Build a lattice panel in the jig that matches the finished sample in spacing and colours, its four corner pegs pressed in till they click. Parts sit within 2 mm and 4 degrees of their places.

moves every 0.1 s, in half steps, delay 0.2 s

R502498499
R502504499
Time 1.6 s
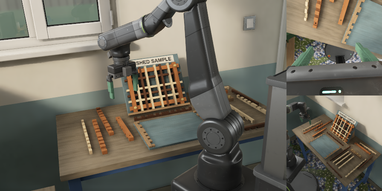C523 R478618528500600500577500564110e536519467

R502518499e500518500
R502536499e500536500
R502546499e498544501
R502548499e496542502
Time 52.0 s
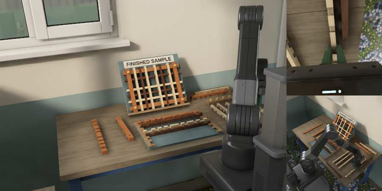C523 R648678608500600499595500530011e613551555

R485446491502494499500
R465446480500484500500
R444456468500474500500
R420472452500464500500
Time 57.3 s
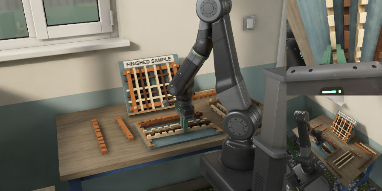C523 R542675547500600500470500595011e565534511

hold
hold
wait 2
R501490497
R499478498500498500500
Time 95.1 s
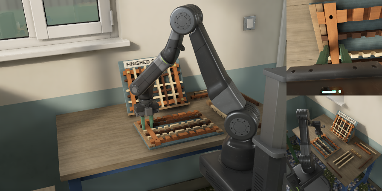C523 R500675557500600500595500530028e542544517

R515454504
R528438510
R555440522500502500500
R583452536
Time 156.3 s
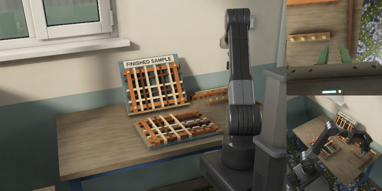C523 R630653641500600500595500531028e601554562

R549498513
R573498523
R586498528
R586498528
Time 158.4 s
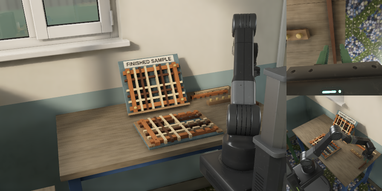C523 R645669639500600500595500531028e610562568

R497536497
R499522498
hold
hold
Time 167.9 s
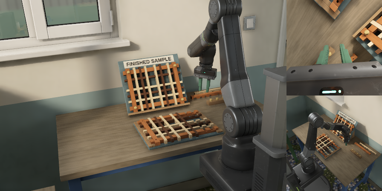C523 R582653621496599511416490553028e583540541

R573498603507552510500
R574498601504552509500
R564498588504546509500
R551498572504538509500
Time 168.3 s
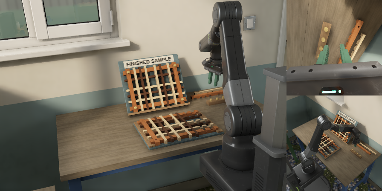C523 R599652643494598517443483581028e590549556

R534496548504526505500
R519498529503516503500
R508498514
R503498503500502500500
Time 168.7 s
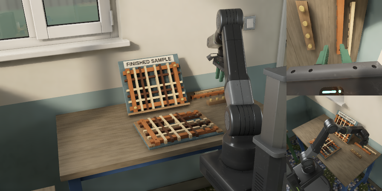C523 R609652657493598520466479592028e594555564

hold
hold
hold
hold
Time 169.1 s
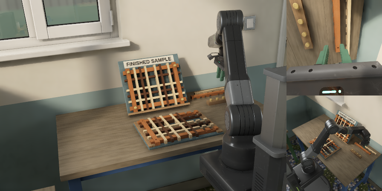C523 R610652659493598520468479592028e594556564

R497498497
R496498495
hold
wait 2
R499498512
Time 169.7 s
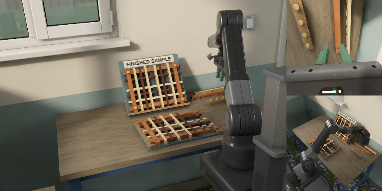C523 R609652658493598520468479592028e594555564

R501498528
R502506545
R504514555
R501532558
R500548555
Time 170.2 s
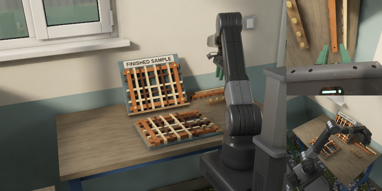C523 R610653666493598520468479592028e594562571

R497562543
R497570532
R495568519
R493560514
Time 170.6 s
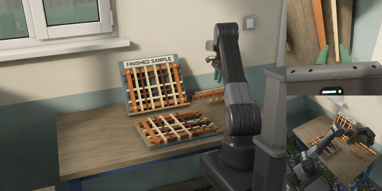C523 R610665677493598520468479592028e594575582

R492542508
R495526504
R498508501
hold
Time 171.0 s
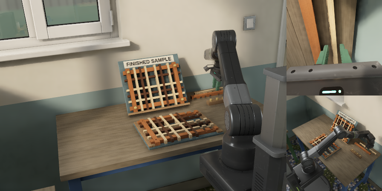C523 R609677680493598520468479592028e594581586

hold
R499498498
R499498498500502500472
hold
hold
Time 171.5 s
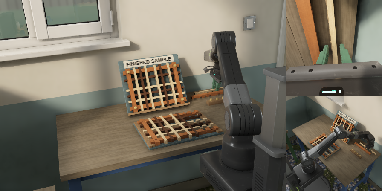C523 R609677680493598520468479592028e594581586

hold
hold
hold
hold
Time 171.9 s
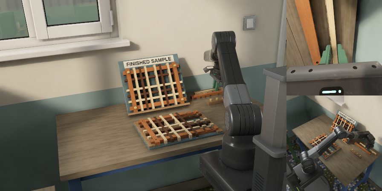C523 R609677680493598520469479593012e594581586

hold
R499490498
R497478497
R495460493502498499500
R491448484501494497500
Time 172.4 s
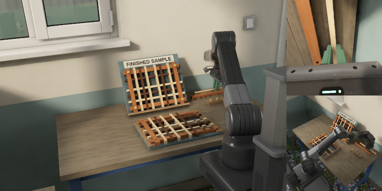C523 R608675680493598520469479593011e594580585

R482444464498484496500
R473452442498476495500
R460468417497466493500
R449486398496458491500
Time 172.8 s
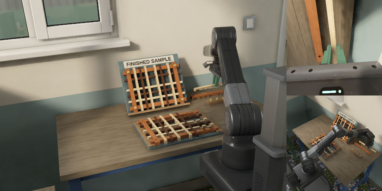C523 R606666675494598520461479590011e592570578

R441496386496454491500
R440498382496452491500
R441498380495452489500
R443498379494452492500
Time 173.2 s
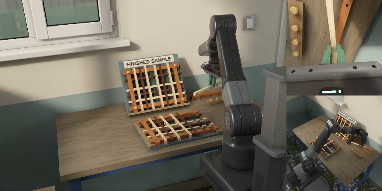C523 R595663653495599516434485573011e586555564

R443498379494454492500
R440498378494454492500
R440498378493452494500
R443500379493452494500
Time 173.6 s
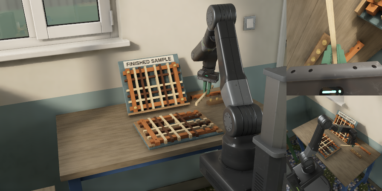C523 R580663624498599511409493541011e580544548

R443500381493452494500
R443498381494452496500
R446500382492452497500
R448502385492454497500
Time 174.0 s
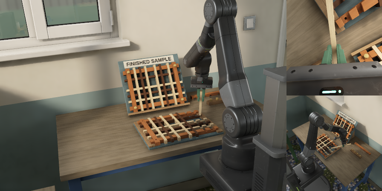C523 R569663601499600506401498511011e576537532

R455510402493460499500
R463516425496468500500
R475520452496478500500
R485520471497488499500
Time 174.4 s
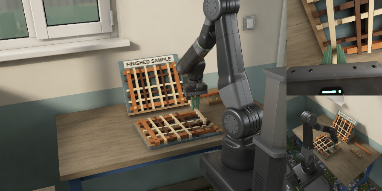C523 R559665579500600502402500479011e573534521

R494516487498494501500
R498510496
R500504500
hold
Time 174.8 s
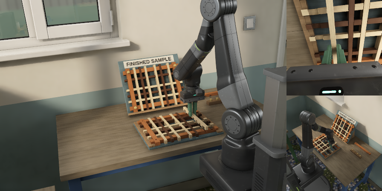C523 R556669573500600500405500470011e571535522

hold
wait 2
R503500501
hold
hold
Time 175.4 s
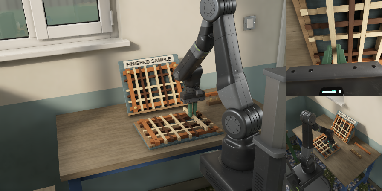C523 R556669574500600500405500470011e571535523

hold
R502502499
R502506499
R503508501
R500510500
R500510500
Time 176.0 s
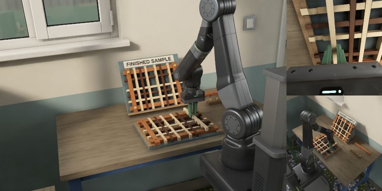C523 R556670574500600500405500470011e570535524

R500508500
R502506499
R502508499
R502510499
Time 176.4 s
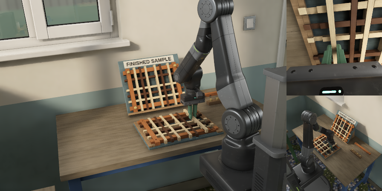C523 R556672574500600500405500470011e569536526

R500510500
R500508500
R500508500
R502506499
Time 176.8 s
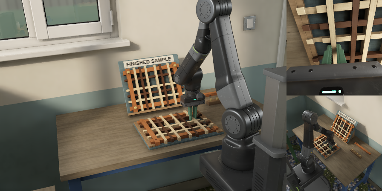C523 R556675574500600500405500470011e568537528

hold
hold
R502504499
R502502499500500500515
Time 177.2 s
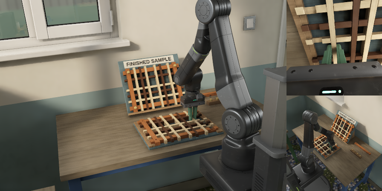C523 R556675574500600500405500470011e568537528

R502502499500500500507
hold
hold
hold
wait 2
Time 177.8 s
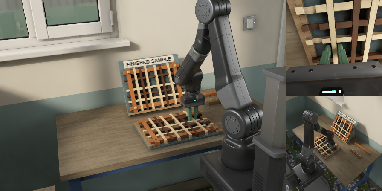C523 R556675574500600500405500470018e568537528

hold
R499490498
R500478500500502500500
R504460509502506499500
R510442522502512499520
R518432542501524497500
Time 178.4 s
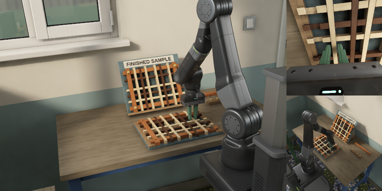C523 R557671575500600500404500472018e570536525

R528432564501536497500
R537440591503548497500
R544452610502556495500
R548472619504560494500
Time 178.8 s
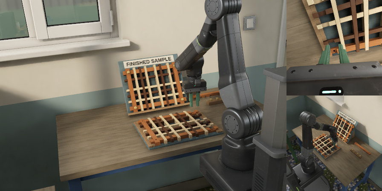C523 R562657588502600501400502497039e576534523

R550488624506562493500
R552498624507562495500
R549502623507560495500
R548502621507560495500
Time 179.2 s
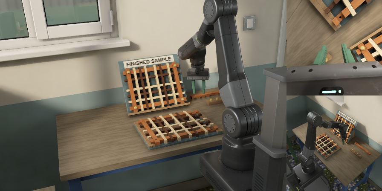C523 R573653615507600502410505542038e576540539

R548500619509560496500
R548500619511560495500
R545500618511558495500
R539500603509552496500
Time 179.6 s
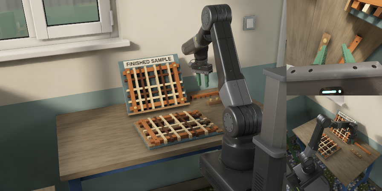C523 R584653641511599503438504578038e578551558

R532498582507544497500
R522496556505532498500
R513498534506520499500
R506498515
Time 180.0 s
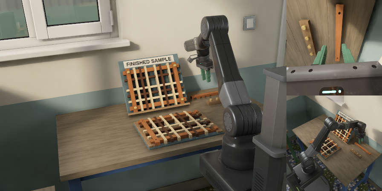C523 R591653660514599503467502594038e579563571

R502498504502502499500
R499498498
hold
hold
